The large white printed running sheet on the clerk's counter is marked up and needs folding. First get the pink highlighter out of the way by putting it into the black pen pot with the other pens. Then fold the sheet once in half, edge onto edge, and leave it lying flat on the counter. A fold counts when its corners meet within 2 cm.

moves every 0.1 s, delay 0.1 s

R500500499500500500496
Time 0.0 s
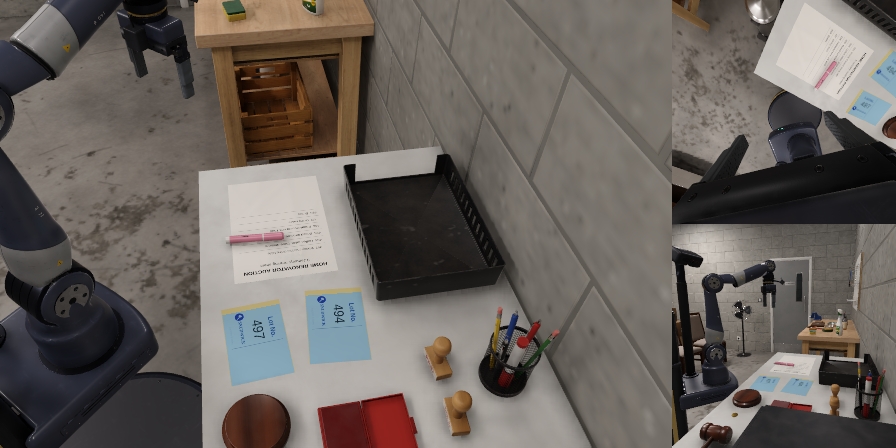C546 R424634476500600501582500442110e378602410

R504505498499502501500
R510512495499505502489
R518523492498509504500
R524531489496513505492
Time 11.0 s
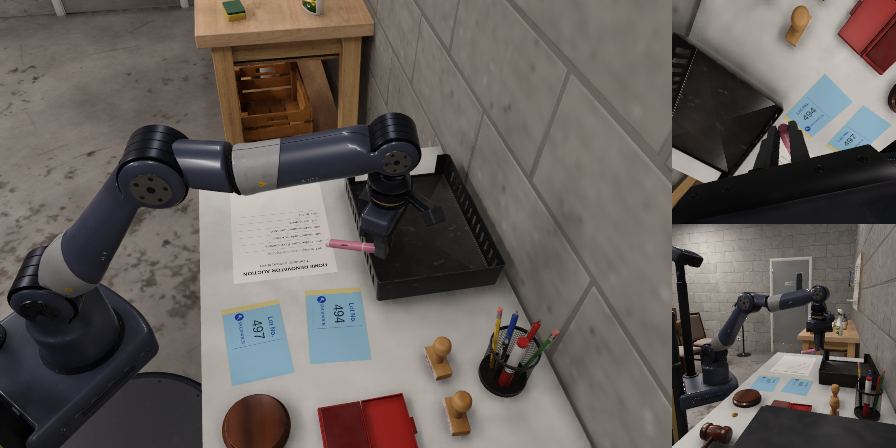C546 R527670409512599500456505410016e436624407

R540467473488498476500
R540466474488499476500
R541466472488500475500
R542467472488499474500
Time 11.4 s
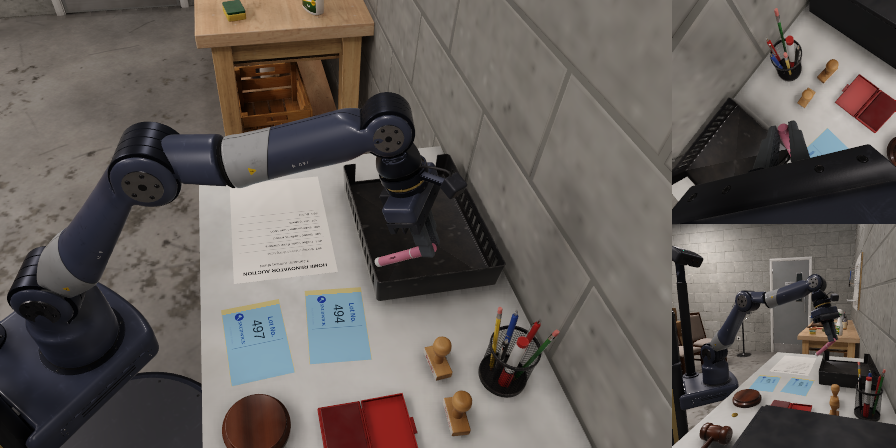C546 R544656396545587483459503409016e435623406

R541470472489499475500
R541473472490499475500
R540477473490498476500
R537483475490498477500
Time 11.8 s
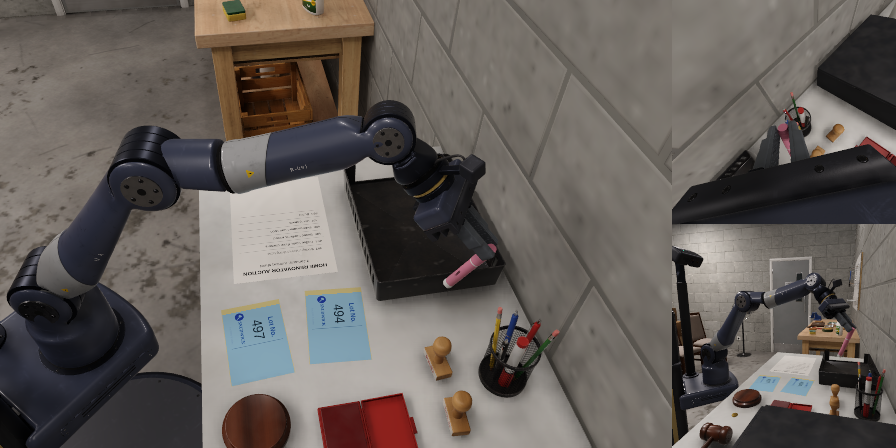C546 R562643384573562471461502408016e437625404

R534488477491499479500
R525493484493499484500
R514497491495499490500
R505499496
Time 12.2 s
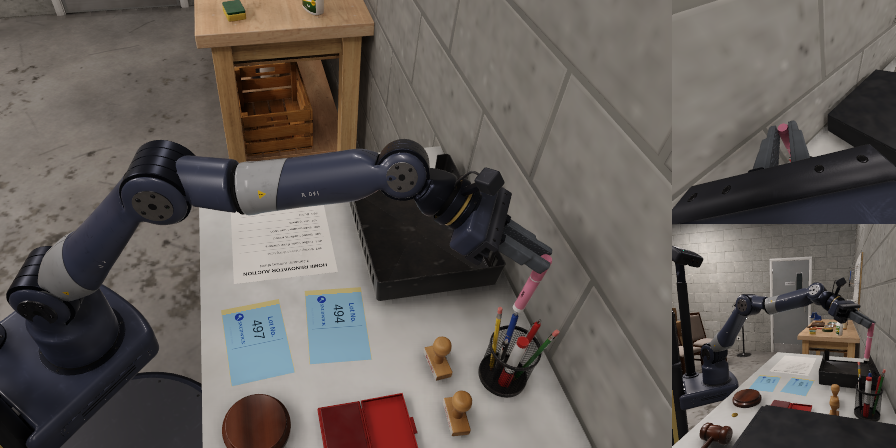C546 R574639375587537466463500407016e440628401

hold
hold
hold
hold
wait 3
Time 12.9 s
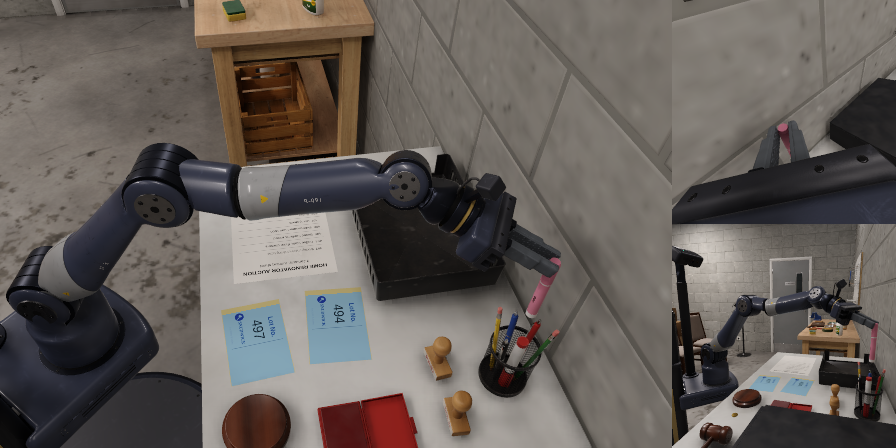C546 R575639374587534466464500407016e440628401

R498511502
R498524504
R499530504500501499500
R499533502
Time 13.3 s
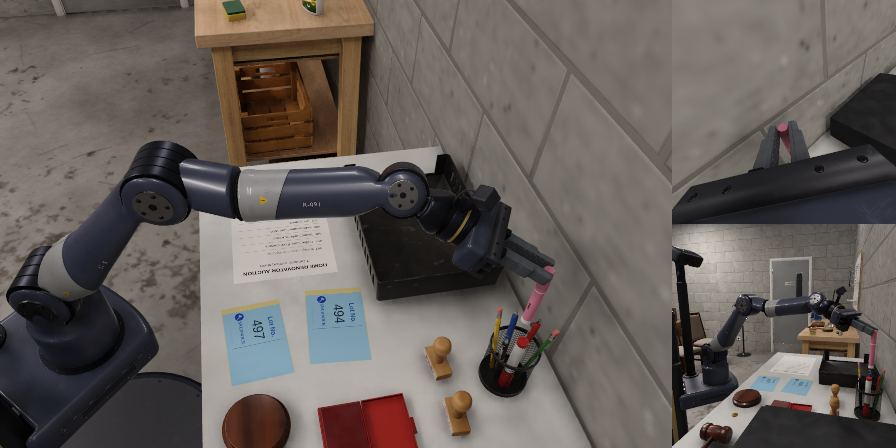C546 R575648376587534465463500407016e440628402

R499535501
R498535501
R498533500
R499528500
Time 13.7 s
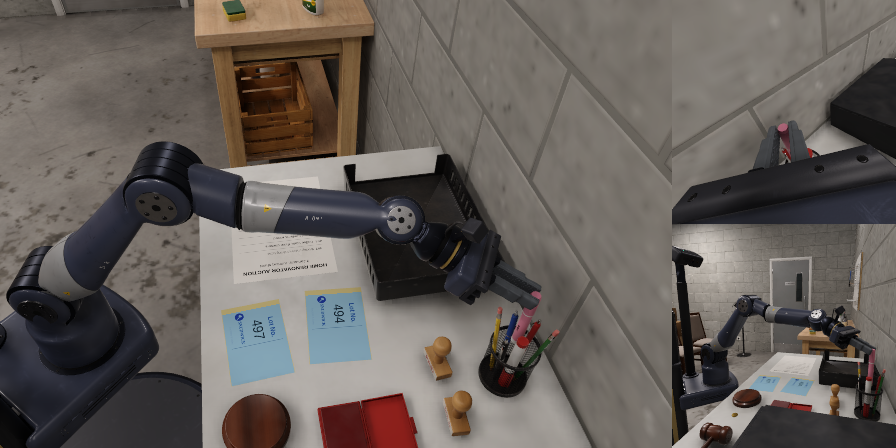C546 R575663376587534465463500407016e441629402

R499523500
R499519500
R498517500
R499515500500500500510
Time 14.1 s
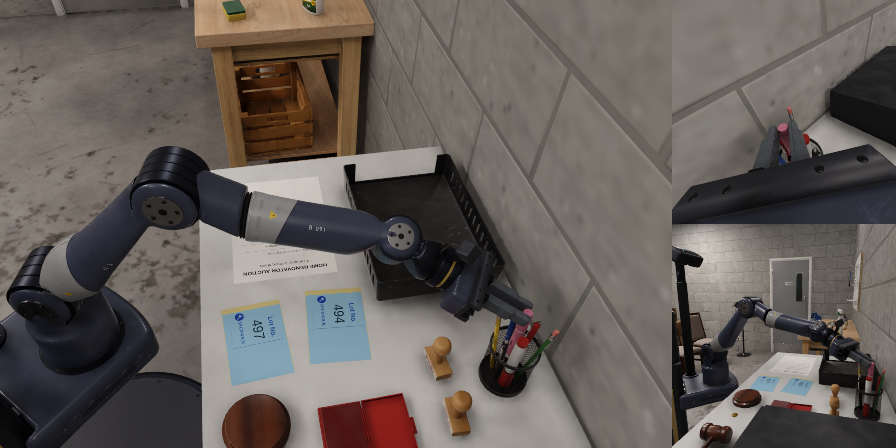C546 R575673376587534465463500407016e443631402

R499509500500500500506
hold
hold
hold
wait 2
